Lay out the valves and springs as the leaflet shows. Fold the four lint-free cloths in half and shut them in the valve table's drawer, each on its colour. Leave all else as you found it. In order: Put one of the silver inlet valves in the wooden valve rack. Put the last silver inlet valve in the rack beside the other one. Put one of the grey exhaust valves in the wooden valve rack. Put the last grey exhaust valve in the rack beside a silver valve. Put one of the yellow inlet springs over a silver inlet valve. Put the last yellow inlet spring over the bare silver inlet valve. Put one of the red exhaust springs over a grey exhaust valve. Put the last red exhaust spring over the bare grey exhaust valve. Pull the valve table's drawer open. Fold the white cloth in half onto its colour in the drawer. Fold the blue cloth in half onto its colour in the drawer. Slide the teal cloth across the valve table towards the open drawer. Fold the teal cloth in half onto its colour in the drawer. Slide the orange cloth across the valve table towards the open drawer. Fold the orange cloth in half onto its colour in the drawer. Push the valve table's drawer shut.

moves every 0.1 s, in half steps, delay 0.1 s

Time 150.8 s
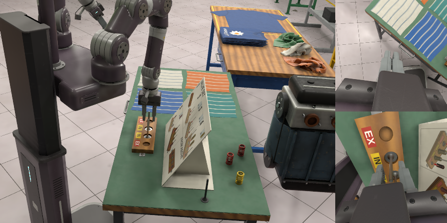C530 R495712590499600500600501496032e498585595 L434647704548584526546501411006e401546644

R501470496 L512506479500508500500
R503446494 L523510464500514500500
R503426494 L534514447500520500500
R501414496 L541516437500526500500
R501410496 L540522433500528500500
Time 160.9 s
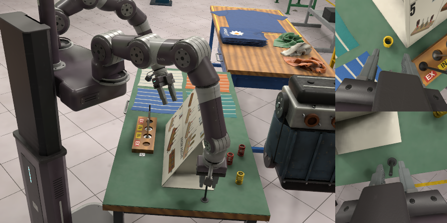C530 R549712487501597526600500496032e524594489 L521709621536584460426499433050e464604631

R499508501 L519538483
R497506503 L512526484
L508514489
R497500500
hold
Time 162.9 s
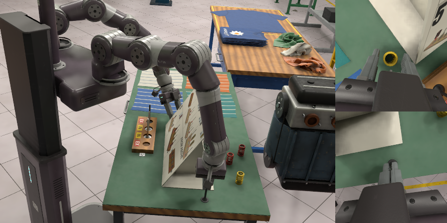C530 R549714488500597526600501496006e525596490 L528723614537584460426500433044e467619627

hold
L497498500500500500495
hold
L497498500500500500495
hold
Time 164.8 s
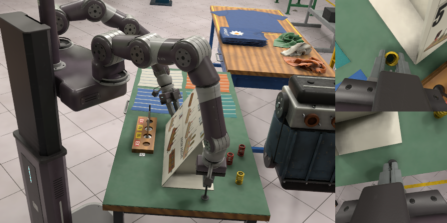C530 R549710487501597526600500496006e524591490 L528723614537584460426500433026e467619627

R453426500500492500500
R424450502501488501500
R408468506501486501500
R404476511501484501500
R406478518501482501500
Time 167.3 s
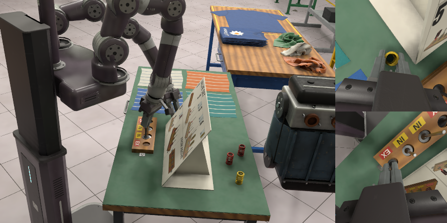C530 R491703562478597513553501585006e509579555 L528723614537584460426500433026e467618626

hold
R499498501
hold
hold
R500504500 L497498500
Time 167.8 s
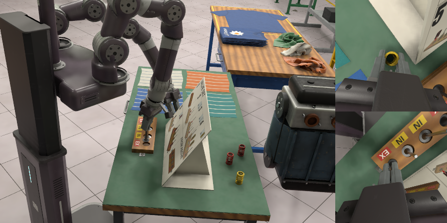C530 R491705562478597513554500584006e509580555 L528723614537584460426500433026e467619626

R503508500
R501510499
R501512499
R501512499
R499510499
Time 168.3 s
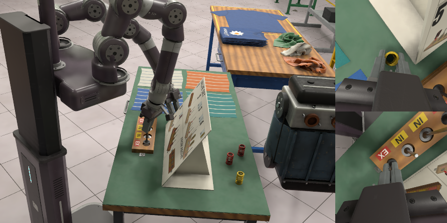C530 R492708561478597514554500584006e510583555 L528723614537584460426500433026e467618626

R499510499
R499510499
R497498500
hold
hold
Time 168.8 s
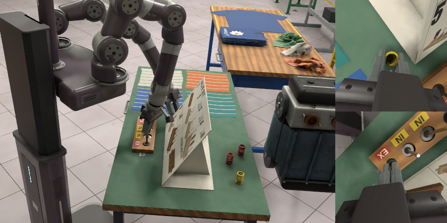C530 R492709561478597514554500584006e510584555 L528723614537584460426500433026e467619626

hold
hold
hold
R499498499
R499498499
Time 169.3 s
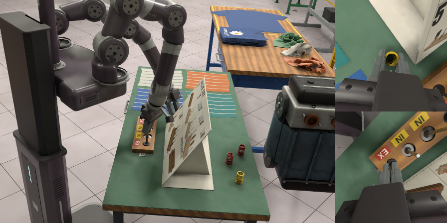C530 R492709561478597513554500584006e510584555 L528723614537584460426500433026e467619626

R496498499
hold
hold
R497500500
R497502500
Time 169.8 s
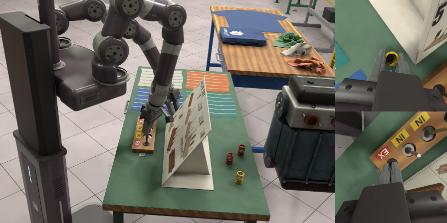C530 R492709561478597513554500584006e510584555 L528723614537584460426500433026e467619626

R499502501
hold
R497500500
R496502499
hold
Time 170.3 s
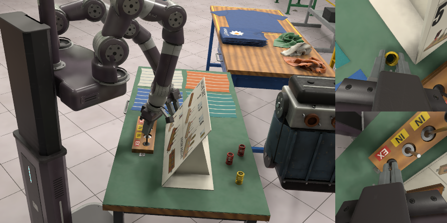C530 R492710561478597513554500584006e510585555 L528723614537584460426500433026e467619626

R497502500
hold
R499502501
hold
R497502500
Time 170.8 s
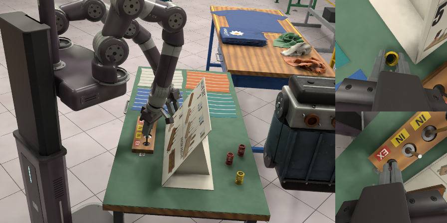C530 R492711561478597513554500584006e510586555 L528723614537584460426500433026e467619626

R497502500
R499502499
R497498500
hold
hold
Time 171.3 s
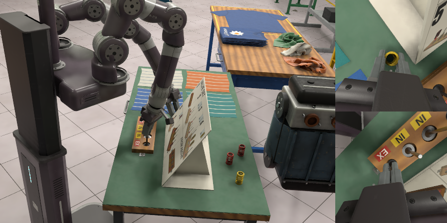C530 R492711561478597514554500584006e510587555 L528723614537584460426500433026e467619626

hold
hold
hold
R499498499500500500539
hold
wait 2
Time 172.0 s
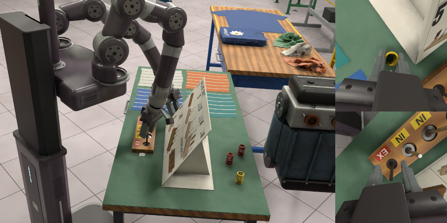C530 R493711561478597514554500584045e510587555 L528723614537584460426500433026e467619626

hold
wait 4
Re510502504
hold
hold
hold
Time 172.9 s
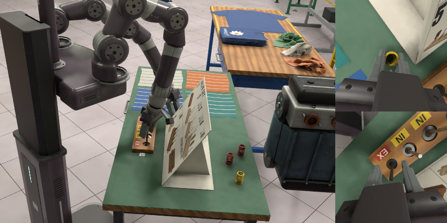C530 R493711561478597514554500584045e511587555 L528723614537584460426500433026e467619626

hold
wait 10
R501484499 L497492500
R506462497 L497486500
R511440494499504499500 L497478500
R515424490499508499500 L499472501
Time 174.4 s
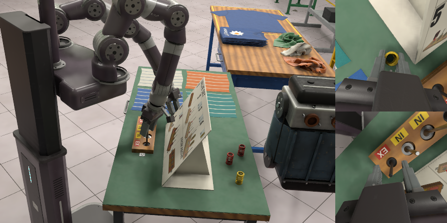C530 R494706560478597513554500584045e512579554 L528721614537584460426500433026e467616626

R515436490496514496500 L499468501
R513462493491522495500 L497468500
R510478496490528493500 L497466500
R507480496491530492500 L496466499
R506480497491530492500 L496468499
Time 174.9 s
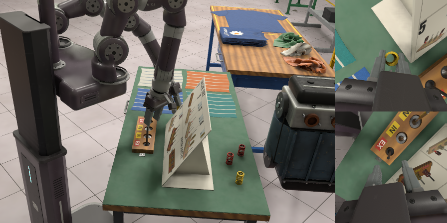C530 R498694559485598511567502574045e508568552 L528714614537584460426501432026e467610626

R506480497489528492500 L496468499
R507482496489528492500 L496468499
R507480496490530493500 L493472496
R508480494490530493500 L491474495
R511478494491528492500 L491474495
